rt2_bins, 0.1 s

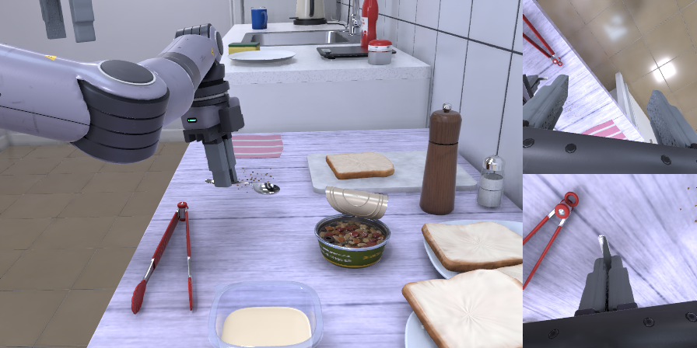R 526 -265 72, 4 -16 -99, 97 25 0, 7. L 399 -59 302, 0 0 -100, 0 100 0, 94. Camera 62 -844 363, 64 68 -36, 72 -69 -3

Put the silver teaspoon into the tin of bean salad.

0 128 128 128 128 128 128 243 128 128 128 128 128 128 0
